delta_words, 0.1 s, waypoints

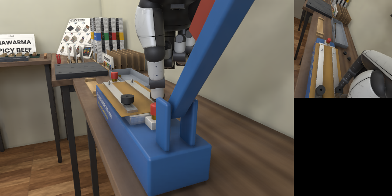R 19 104 377, 0 100 0, 13 0 99, 5, tips 20 46 176, 22 83 180, 9 62 96, -14 58 86, -30 57 77. Base. Camera 205, 0 31 95, 100 0 0

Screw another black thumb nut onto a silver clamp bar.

R left 2 up 1 near 1 cw 9 close 5t502517495i504479493m500500497r500501497l500501498 B500500500
